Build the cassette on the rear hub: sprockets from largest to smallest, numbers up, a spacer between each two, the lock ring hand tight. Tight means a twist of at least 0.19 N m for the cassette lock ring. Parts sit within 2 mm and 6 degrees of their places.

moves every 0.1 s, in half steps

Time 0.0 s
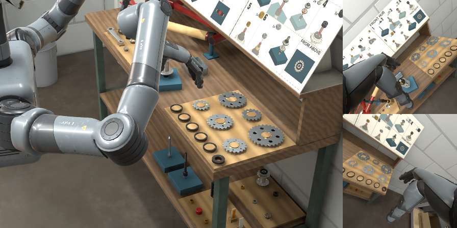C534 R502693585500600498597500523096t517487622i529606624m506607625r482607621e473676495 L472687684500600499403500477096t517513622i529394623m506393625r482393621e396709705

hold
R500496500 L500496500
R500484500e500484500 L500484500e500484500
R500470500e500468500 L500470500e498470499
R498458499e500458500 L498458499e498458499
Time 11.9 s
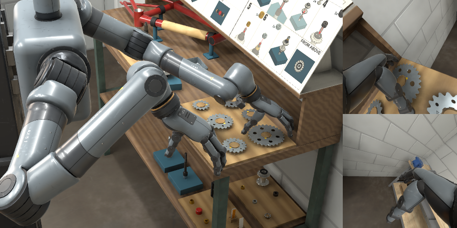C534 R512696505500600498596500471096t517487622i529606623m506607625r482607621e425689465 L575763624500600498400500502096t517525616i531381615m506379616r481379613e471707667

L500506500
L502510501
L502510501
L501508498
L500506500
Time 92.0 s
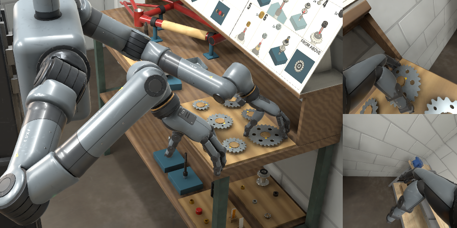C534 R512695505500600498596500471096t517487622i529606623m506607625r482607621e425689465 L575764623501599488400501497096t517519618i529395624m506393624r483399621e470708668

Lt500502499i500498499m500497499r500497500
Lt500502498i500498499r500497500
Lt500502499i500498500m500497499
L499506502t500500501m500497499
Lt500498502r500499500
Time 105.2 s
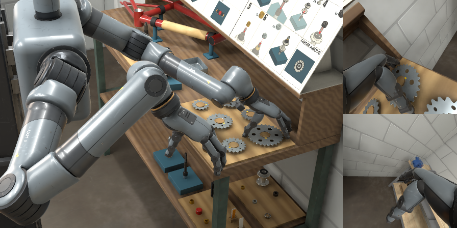C534 R512695505500600498596500471096t517487622i529606623m506607625r482607621e425689465 L575764623503600496400503497096t517520618i529391622m506387622r481387618e470708667

Lt500497500i500506502m500499498
Lt500494501i500506502m500498498
hold
Lt500490503i500505502m500503502r500503500
Lt500492503i500506502
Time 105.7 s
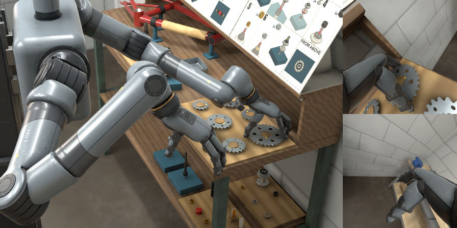C534 R512695505500600498596500471096t517487622i529606623m506607625r482607621e425689465 L575764623503600496400503497096t517518619i529395624m506387621r482395621e470708667

hold
Lt499494501
hold
hold
hold
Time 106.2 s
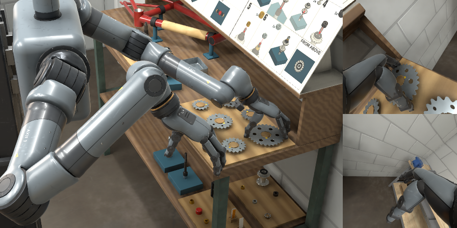C534 R512695505500600498596500471096t517487622i529606623m506607625r482607621e425689465 L575764623503600496400503497096t517516620i529393623m506390622r482397621e470708668

L501502503
L499500502
L499498502
hold
L499498502
L501496503
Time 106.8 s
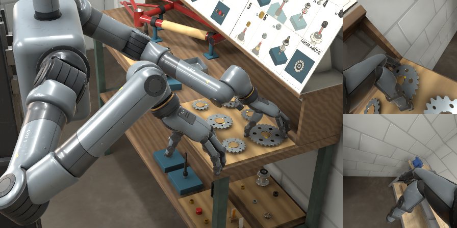C534 R512695505500600498596500471096t517487622i529606623m506607625r482607621e425689465 L574763623503600496400503497096t517515620i529395624m506390622r482397621e470708668

Lt500495502i500507502m500501500r500501500
L502502501t500496501
Lt500497502m500502501r500501500
Lt500497501i500499500r500499500
Li500501501r500501500
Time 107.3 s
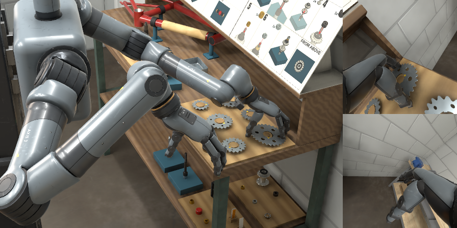C534 R512695505500600498596500471096t517487622i529606623m506607625r482607621e425689465 L574763623503600496400503497096t517510622i528401626m506391623r482398621e470708668

Lt500501500i500498500m500499500r500498499
Lt500506498i501492497m500497499r499493498
Lt500509496i501487494m500496498r499490497
Li501489495m500496498r499492497
Li501491496m500498499
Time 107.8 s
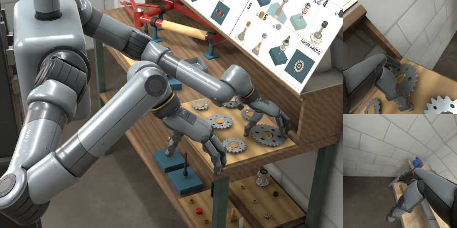C534 R512695505500600498596500471096t517487622i529606623m506607625r482607621e425689465 L574764623503600496400503497096t517517619i529394623m506388621r482389618e470708668

L500498500t500500501i500501500m500502502r500502501
L500490500i500501501m500504503r500503502
L498480499500502500500t500497502m500505503r500503502
L496468500501508503500t500496502m500501500r500503502
L493462501503514504500t500496501i500502501m500501500
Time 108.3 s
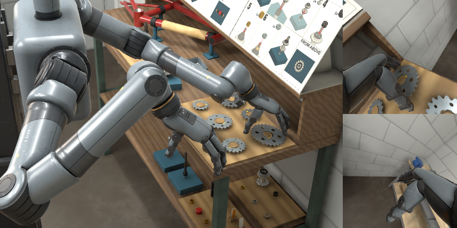C534 R512696505500600498596500471096t517487622i529606623m506607625r482607621e425689465 L574759623502600497400502500096t517516620i529394623m506392624r482391620e470707670

L490466498502522505500t500499501i500499500m500501501r500501501
L490474498502530505500t500499500m500501500r500501501
L493478497502534505500t500495502i500502501m500502501
L492482498502536505500t500499501i500499500m500501500r500501500
L492486498502536505500i500499500
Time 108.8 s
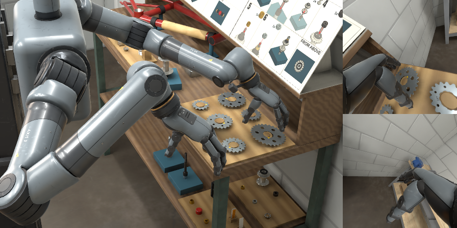C534 R512695505500600498596500471096t517487622i529606623m506607625r482607621e425689465 L571752623497600499404498528096t517512622i529395624m506393625r482393621e471701675

L495488497502534505500
L495490497502534505500
L494492499504536506500
L495494502504534506500
L493492501504534506500
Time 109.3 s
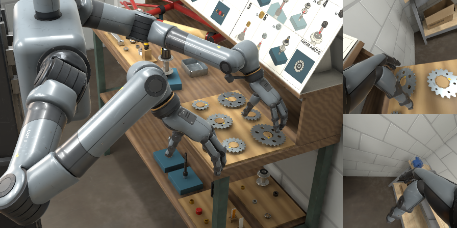C534 R512695505500600498596500471096t517487622i529606623m506607625r482607621e425689465 L570750623493600504419492557096t517513622i529394623m506393624r482393621e475695675

L493492501504534506500
L492492498506536507500e519474489
L492494498506536505500
L492496498508534506500
L492498498508534506500
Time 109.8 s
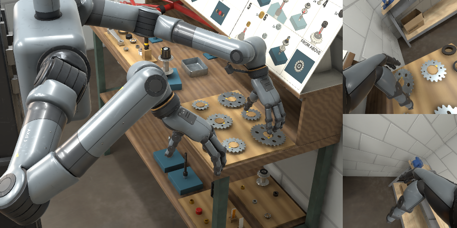C534 R512695505500600498596500471096t517487622i529606623m506607625r482607621e425689465 L568748623490599511440485578096t517513622i529394623m506393624r482393621e479690672

L492496498508534506500
L492496498511534505500
L491496500511536505500
L489496499511536505500
L492496498512534503500
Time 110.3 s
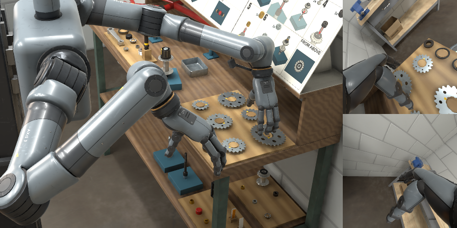C534 R512696505500600498596500471096t517487622i529606623m506607625r482607621e425689465 L565747623492596525473474593096t517513622i529394623m506393624r482393621e483686666

L490496498513534502500
L491496500513534502500
L491498500513534502500
L492498498513534502500
L492496498513536500500
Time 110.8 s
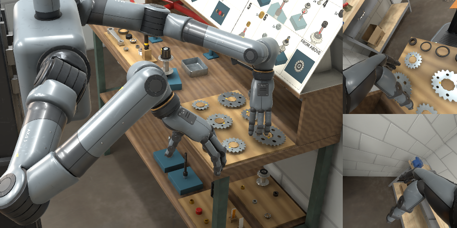C534 R512695505500600498596500471096t517487622i529606623m506607625r482607621e425689465 L563746623501593537504463593096t517513622i529394623m506393624r482393621e486683660

L492498498512536499500
L491498500512534499500
L491498500512534497500e502490501
L491498500511534496500
L491500500509534495500
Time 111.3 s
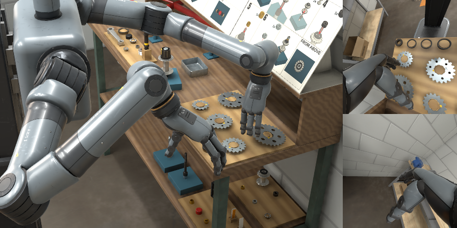C534 R512695505500600498596500471096t517487622i529606623m506607625r482607621e425689465 L562746624517588544533452582096t517513622i529394623m506393624r482393621e487682660

L492500498509534495500
L493500501512534494500
L492500503510534494500
L492498503510536494500
L491498500510536494500
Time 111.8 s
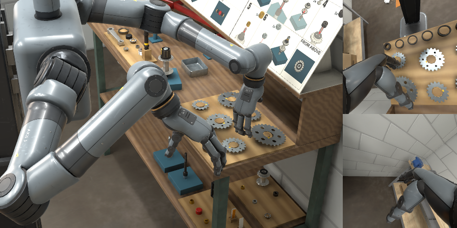C534 R512696505500600498596500471096t517487622i529606623m506607625r482607621e424689465 L560746624535583544552444564096t517513622i529394623m506393624r482393621e486681663

L492498503508534493500
L492500503506534492500
L492500503507534490500e492492527
L493500501507534490500
L495500502505534489500
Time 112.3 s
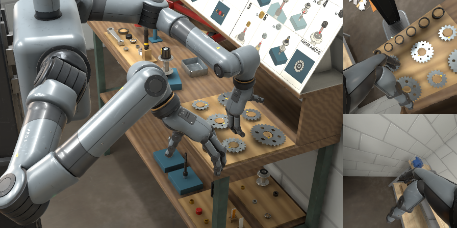C534 R512696505500600498596500471096t517487622i529606623m506607625r482607621e425689465 L559745624557575533565434537096t517513622i529394623m506393624r482393621e484680670

L494502504505536489500
L493500506504534491500
L496500505502530490500
L496502503502526492500
L496502503501520494500
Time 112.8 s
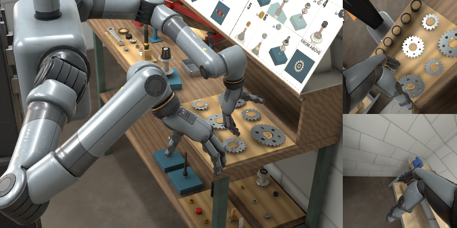C534 R512695505500600498596500471096t517487622i529606623m506607625r482607621e425689465 L558745625571568516567427515096t517513622i529394623m506393624r482393621e480680677

L497500501502514496500
L499500502501508498500
L500498500
hold
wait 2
Lr500501500
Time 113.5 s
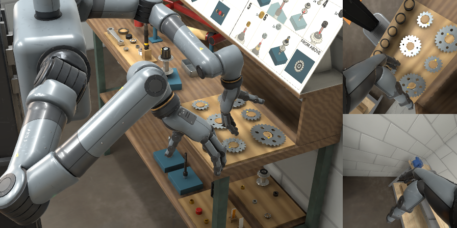C534 R512695505500600498596500471096t517487622i529606623m506607625r482607621e425689465 L558745625573567511566426510096t517513622i529394623m506393624r482393621e479680679

Lr502519501
Lr504551488
Lr505562459
Lr503542450
hold
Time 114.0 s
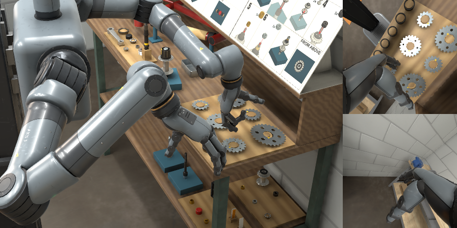C534 R512695505500600498596500471096t517487622i529606623m506607625r482607621e425689465 L558745625573567511566426510096t517513622i529394623m506393624r487459584e479680679

Lr500502486
Lr500501494
Lr500499495
Rt517509502i501507497m500503500r500501500 Lr500499497
Rt548538497i502518491m500516497r499508497
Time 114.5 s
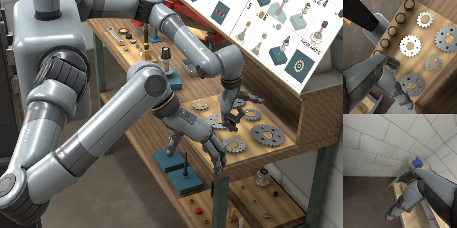C534 R512695505500600498596500471096t528492624i529610622m506609625r482608621e425689465 L558745625573567511566426510096t517513622i529394623m506393624r487460567e479680679

Rt559568480i503530480m500531489r498520491
Rt537587460i503528478m500532486r497525486
Rt496581455m500527481r497526482
Rt478551470i501506493m500514489
Rt485519490i500503496m500507494r499506495
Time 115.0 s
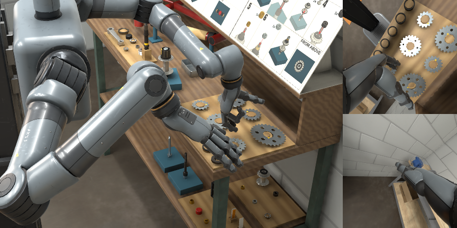C534 R512695505500600498596500471030t565599575i533640599m506651604r478641601e425689465 L558745625573567511566426510096t517513622i529394623m506393624r487460567e479680679

Rt493502502i500498502m500493506r500499501
Rt495493511i499490510m500447523r503471517
Rt487487515i497476519m500402501r507421512
Rt479482515i497474518m500406458r508402471
Rt479485509m500446443r505431445
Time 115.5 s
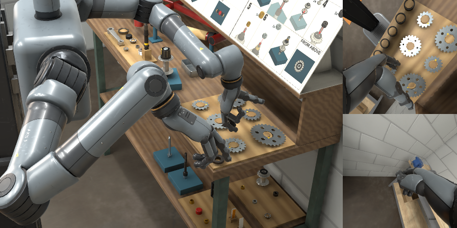C534 R512696505500600498596500471000t547585592i530616618m506544592r487545597e425689465 L558745625573567511566426510096t517513622i529394623m506393624r487460567e479680679

Rt485489505i499491504r501476452
Rt493495501i500496502
Rt497498500m500500493r500500493
R501500503t499500499r500501495 Lt500497501i499507501m500503500
R508506511500496500500t499500500 L500502500t500492502i499513501m500509500
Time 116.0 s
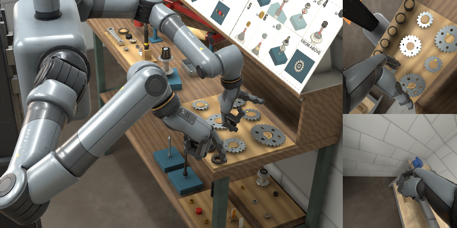C534 R513696505500600498596500472000t536578594i530610621m506540565r487537561e425689465 L558745625573567511566426510096t517512622i529399624m506395624r487460567e479680679

R517512521500490500500 Lt500488502i499515501m500512500
R526518534499484497500 L503504499t500490501i499513500m500512500
R536522546498480495500 L503504499499500502500t500489500i499512500m500512500
R540526555499476493500 L503506499t500490500i499512500m500512500
R542530560501474494500 L502506501t500490500i499512500m500512500
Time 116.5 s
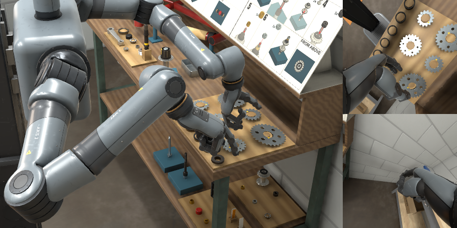C534 R522702517503600497599496489000t535577595i530610621m506540565r487538560e432686463 L558746624573568511567426510060t517494624i527420625m506415625r487460567e479680678

R546532562501474494500 L502506501501500503500t500490500i499512500m500512500
R548532563501474494500 L502506501t500491500i499512500m500512500
R546534562501474494500 L502508501499500502500t500491500i499507500m500512500
R544536561503476493500e552488503 L500508500t500490500i499505500m500511500
R543536563503476493500 L500506500499500502500t500489500i500504500m500505500
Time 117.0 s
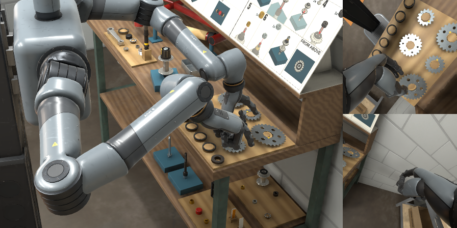C534 R534711533508600499599492513000t535577595i530610621m506540565r487538560e447679462 L558748624572569511568427510030t517479624i525434625m506433625r487460567e480681677

R542536564503476493500e559488510 L500506500t500495500i500501500m500501500
R541536564503478493500 L503506499499500502500t501490497i499506498m500506498r500500499
R541538564503480493500e557518520 L502508501t500497500i500501500m500502500r500500499
R542540562503480493500 L502506501501502503500t500496499i500502500m500501500
R541540564503480495500 L502506501t501486496i500506498m500505498r500500498
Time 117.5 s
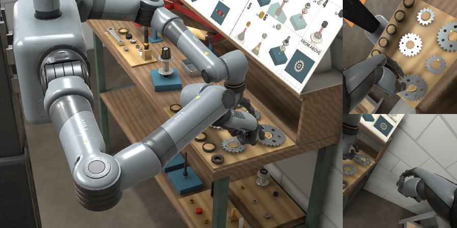C534 R546722550513599502594487532000t535577595i530610621m506540565r487538560e463681466 L559750624570570510570429510017t517470623i525438624m506436624r487460566e480681676

R539540563503482495500 L502506501499500502500t500499500i500499500m500501500r500500501
R540540565503482493500 L500506500t500493498i500503499m500504499r500500499
R539542567503484493500e539558543 L501508498499500502500t499507503i500495502m500497502r500500501
R537540566505484494500 L501508498t499505502i500497501m500497501r500500501
R533540566504486495500 L503506499501500503500
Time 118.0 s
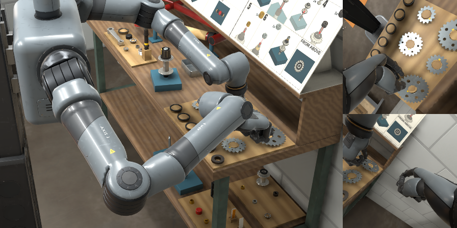C534 R557733568517598507587481546000t535578595i530610621m506540565r487538560e476695477 L559752624569571510571430510016t517469624i525437625m506437624r487460566e480682675

R531540566503488495500 L502506501t500502500
R531540566503488493500e537524544 L502506501499500502500
R531542566505490494500e542504538 L502506501
R530544563505490494500e541500539 L502504501499500502500
R528544562505490494500e539502543 L503506499
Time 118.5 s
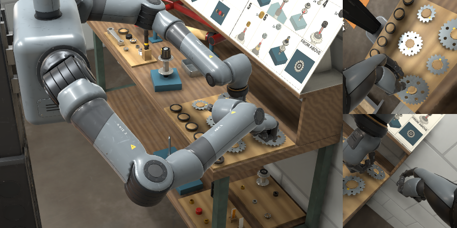C534 R566745585521597512581476554000t535577595i530610621m506540565r487538560e487699489 L560754624568573510572431511018t517470623i525436625m506436624r487460567e481683674

R528546562504490495500e542496547 L503506499
R530548563504488497500e546488548 L501506498499502502500
R530550558504486497500e547482551 L500506500
R532550555504484497500e547478555 L502506501501500503500
R530548545501484498500e544470556 L502506501
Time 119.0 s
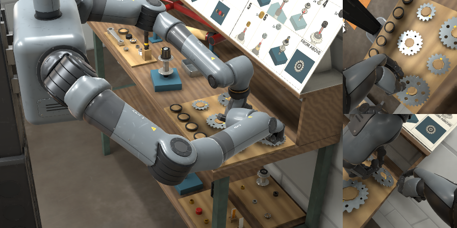C534 R574758600521596516573473563000t535578595i530610621m506540565r487538560e499696502 L561756624567574510573433510018t517470623i525436625m506436624r487460567e481684672

R525546536500484500500e542466556 L500504500
R518534526503488499500e535468548 L500504500
R512522521503490499500e535452543 L500502500499500502500
R509512509e528452533
R509502500
